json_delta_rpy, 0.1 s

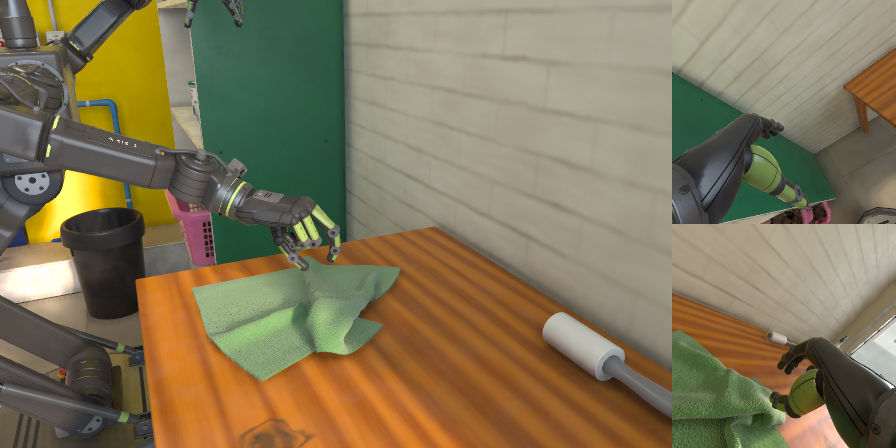R 439 -654 122, 38 -23 -89, 74 -50 45, 35, tips 15 22 124, 23 72 125, 6 72 125, -10 40 66, -21 39 60. L 424 -41 461, 0 0 -100, -100 0 0, 96, tips 15 12 123, 21 -106 124, 4 -106 125, -13 -107 122, -28 -104 102. Camera 192 -1369 469, 34 87 -36, 93 -37 -2

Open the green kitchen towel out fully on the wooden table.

{"right": {"position": {"x": 5.4, "y": -5.2, "z": 3.2}, "rotation": {"roll": 2.3, "pitch": 3.0, "yaw": -1.5}, "grip": 0.38, "thumb": {"thumb_x": -0.1, "thumb_y": -0.9, "thumb_z": 0.0}, "index": {"index_x": 0.0, "index_y": 1.0, "index_z": 0.0}, "middle": {"middle_x": 0.0, "middle_y": 1.5, "middle_z": 0.0}}}
